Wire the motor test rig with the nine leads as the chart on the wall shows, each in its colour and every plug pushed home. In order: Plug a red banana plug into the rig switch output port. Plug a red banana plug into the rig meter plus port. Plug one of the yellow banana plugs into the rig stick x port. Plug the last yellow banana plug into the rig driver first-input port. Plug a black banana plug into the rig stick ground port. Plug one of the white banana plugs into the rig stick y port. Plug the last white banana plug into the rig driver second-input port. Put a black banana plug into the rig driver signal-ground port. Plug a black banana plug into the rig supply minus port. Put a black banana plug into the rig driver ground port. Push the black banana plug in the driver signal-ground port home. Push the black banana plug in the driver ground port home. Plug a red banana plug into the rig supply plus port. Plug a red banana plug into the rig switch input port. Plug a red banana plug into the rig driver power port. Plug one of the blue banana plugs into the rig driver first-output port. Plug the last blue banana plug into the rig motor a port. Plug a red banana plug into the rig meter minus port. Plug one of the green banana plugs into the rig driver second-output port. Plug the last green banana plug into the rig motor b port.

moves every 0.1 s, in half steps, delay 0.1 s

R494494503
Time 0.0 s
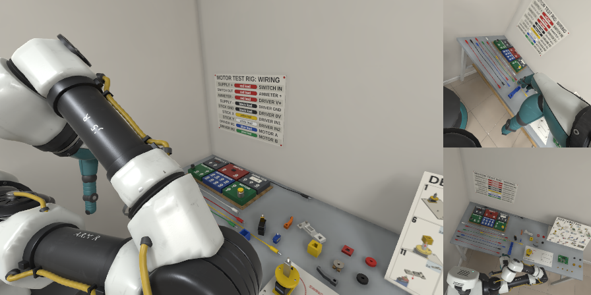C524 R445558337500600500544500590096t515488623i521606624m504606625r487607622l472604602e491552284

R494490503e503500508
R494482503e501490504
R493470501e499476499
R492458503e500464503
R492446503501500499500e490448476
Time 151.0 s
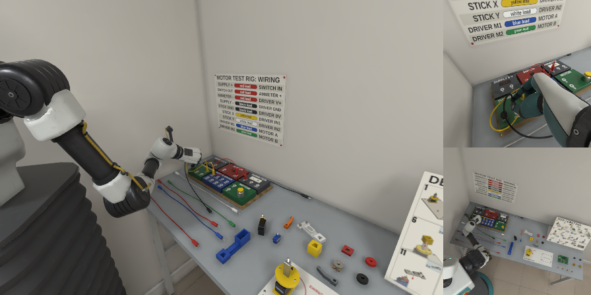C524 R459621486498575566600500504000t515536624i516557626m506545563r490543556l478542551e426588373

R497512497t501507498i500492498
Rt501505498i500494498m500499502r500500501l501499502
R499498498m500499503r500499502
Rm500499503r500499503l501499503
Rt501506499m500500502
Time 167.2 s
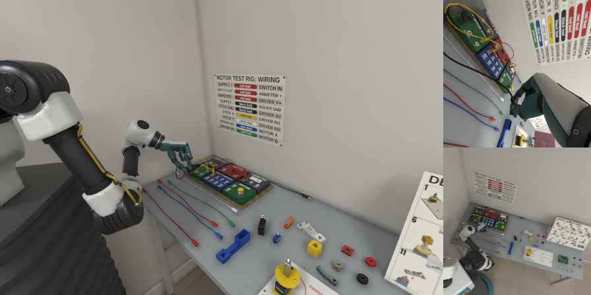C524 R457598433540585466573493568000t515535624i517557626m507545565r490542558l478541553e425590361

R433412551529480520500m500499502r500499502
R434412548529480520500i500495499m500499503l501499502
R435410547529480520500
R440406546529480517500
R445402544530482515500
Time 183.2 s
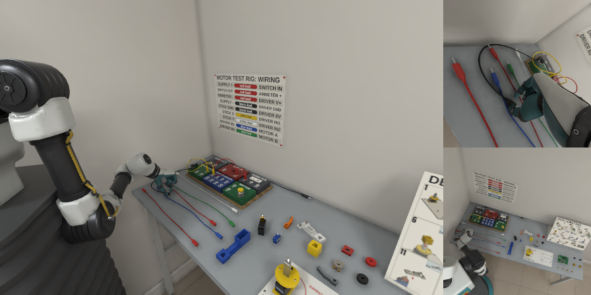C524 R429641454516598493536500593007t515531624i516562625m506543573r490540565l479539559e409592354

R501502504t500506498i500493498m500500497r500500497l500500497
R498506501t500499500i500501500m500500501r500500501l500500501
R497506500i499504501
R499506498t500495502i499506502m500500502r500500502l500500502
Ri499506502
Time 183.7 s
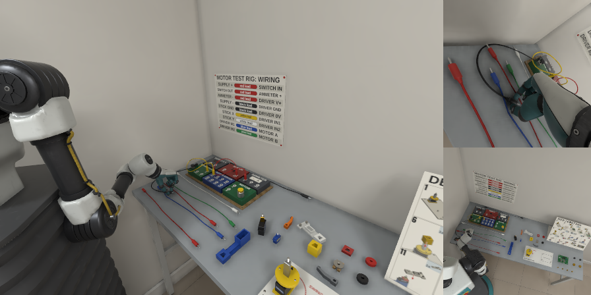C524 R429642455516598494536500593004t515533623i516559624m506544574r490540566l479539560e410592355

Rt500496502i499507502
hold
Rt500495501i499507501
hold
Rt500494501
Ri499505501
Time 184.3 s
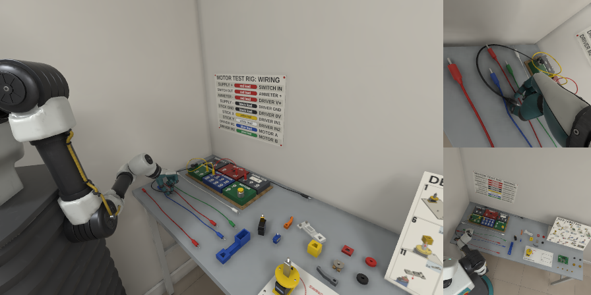C524 R429641455516599494536500593007t515532624i515564625m507544574r490540566l478539560e410592356

hold
Rt500503501i500497501
R499508496500494500500t500505500i500495500
R498508494500490500500t500506500i501493500
Rt500508499i501491499
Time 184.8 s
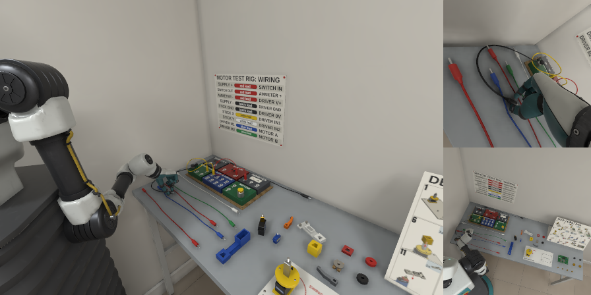C524 R429641455516599495534499594005t515532625i515562626m507544574r490540566l478539560e410592355

R500508497497496500500t500507499i501493499
Rt501503499i501496499
Rt501507498i501493498m500500499r500500499l501500499
Rt502511496i502491496m500500497r500500497l501500497
R497506497i501491497
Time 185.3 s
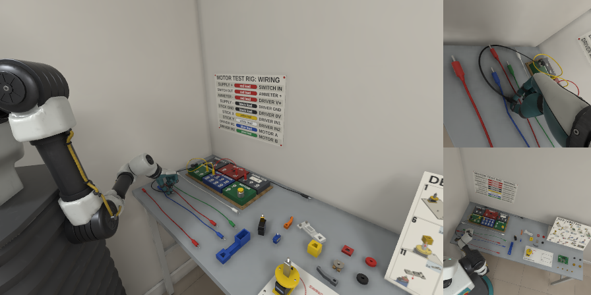C524 R429641455516599495531500595000t514535625i516557626m507544573r490540565l479539559e411592355

R499504496i501490497m500500497r500500497l501500497
R497502497t501510497m500500497r500500497l501501497
hold
R497500497m500500497r500500497l500500498
Rm500500497r500500497l500500498
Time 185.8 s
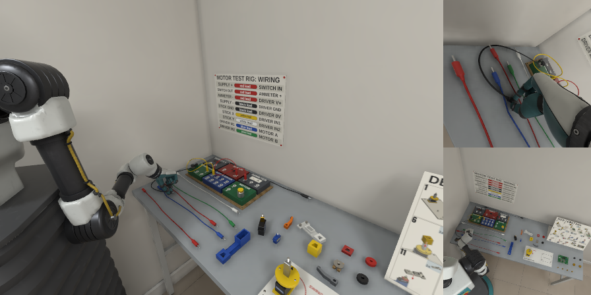C524 R429641455516599495531500595000t515536624i516557626m507544569r490540561l479540554e411592355

R499498498
R499494498m500500497r500501498l500501498
R499492498
Rt501509498i502491497m500500497l500501499
Rt501506499i501494498m500501499r499502499l500501500
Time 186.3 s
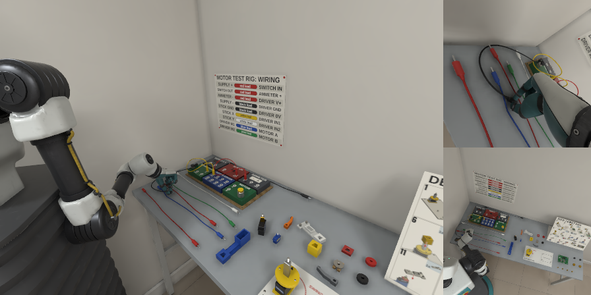C524 R429641455516599494531500595000t515536624i516557626m507544565r491541557l479540552e411592354

Rm500500501r499501501l500500501
Rm500500503l500500502
R498496501r500500502
R498486501502500499500i501494498m500500502r500500502l501499502
R498472501
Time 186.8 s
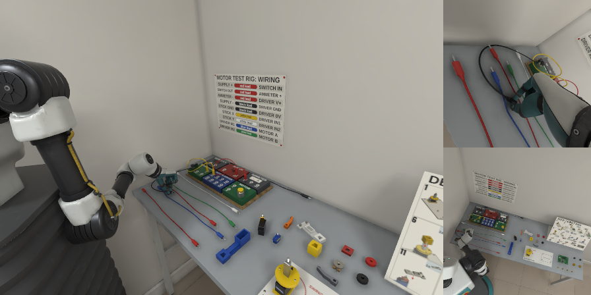C524 R429640455516598494531500595000t515536625i516557626m507544566r490542559l478541553e411592354

R497450500505502496500
R496426498506504495500
R496410498506506495500
R496404498506506495500
R498402501507508492500
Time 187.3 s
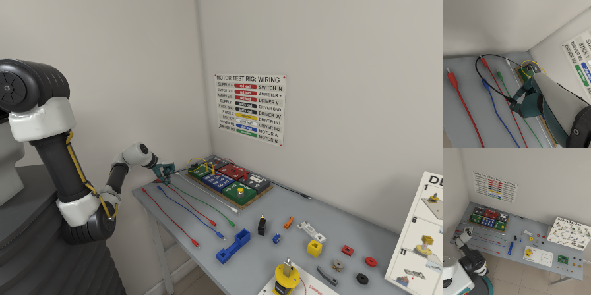C524 R429623454520598499534494594000t515536625i516557626m507544567r490542560l479540555e409592354

R498404501507508492500
R498424504506506495500
R497458503
hold
hold
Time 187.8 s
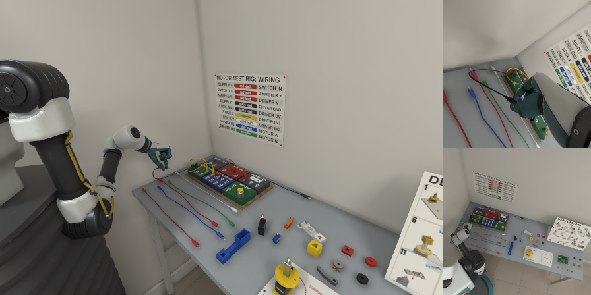C524 R429609455523597502538489592000t515536625i516557626m507544567r490542560l479540555e406592357

hold
hold
hold
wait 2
R508476501502502496500
R520454499504504492500
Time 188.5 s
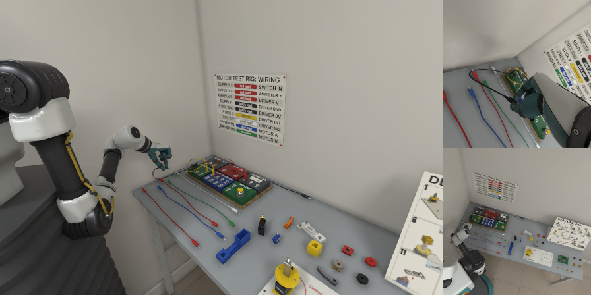C524 R429609455523597502538489592000t515536625i516557626m507544567r490542560l479540555e406592358

R531430501506506488500
R534422501506508488500
R534412504506510488500
R527410504507510489500
R516408507508508491500
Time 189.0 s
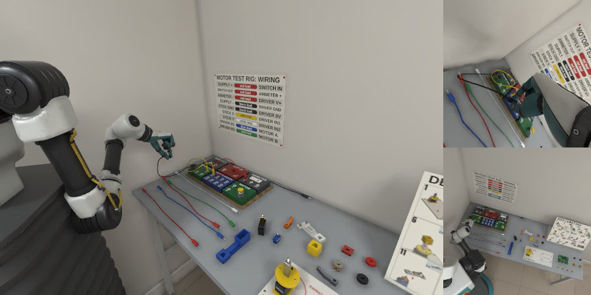C524 R438591455532595505542481589000t515536625i516557626m507544567r490542560l479540555e411592366

R505408509511506494500
R493406511513504497500
R483406511513504500500
R476408512513502503500
R474408513513502503500
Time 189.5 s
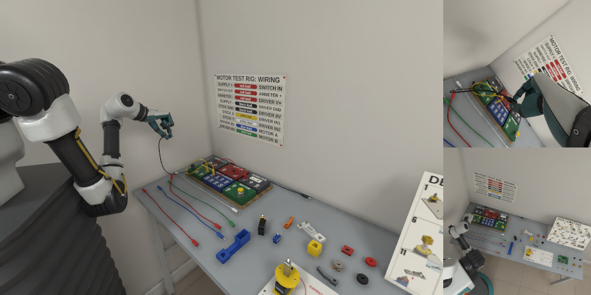C524 R438569458535593512546472584000t515536625i516557626m507544567r490542560l479540555e405589381

R473408511513500503500
R475408510514500504500
R477408506514500504500
R478408505514502504500
R481412502513500503500
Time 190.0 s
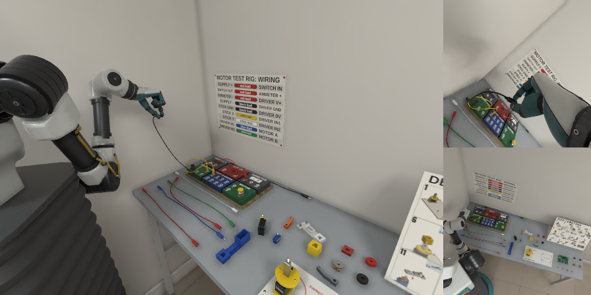C524 R432547461532592522547464581000t515536625i516557626m507544567r490542560l479540555e394580399

R483422501513500503500
R486438498510500502500
R489454499507500502500t500503499m500500501
R492470499t500503499i500497500
R494480499503498500500t499503500i500498501m499499507r500499506l500499505
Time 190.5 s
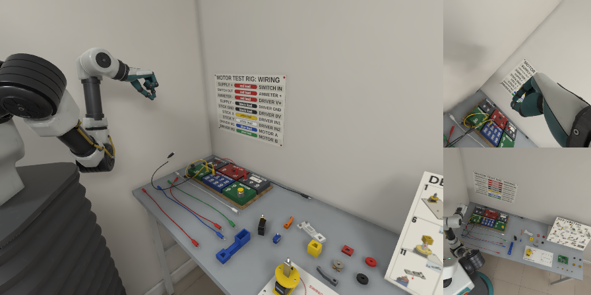C524 R429533462530591530548459577000t516540624i517553625m507544567r490542560l479540555e389572409

R496488498t499502501
Rt500505499i501496499m500500504r500499504l500500503
Rt501511496i502490496m500500498r500500498l500501498
Rt501507498i501495498l501500497
Rm500500497r500500497l501500497
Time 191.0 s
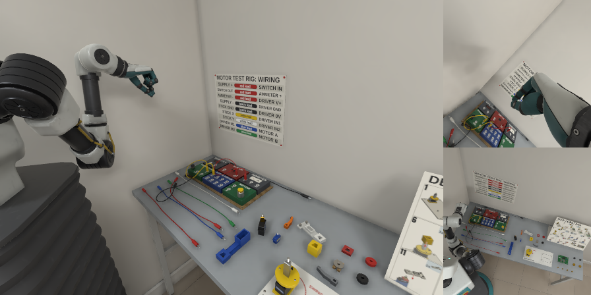C524 R429531462530590531547458577000t515541625i517552626m506543573r490540565l478539558e389571411

Rm500500497r500501497l500501498
Rt501505498
Rm500501498
hold
R499506498t500504499i500496499
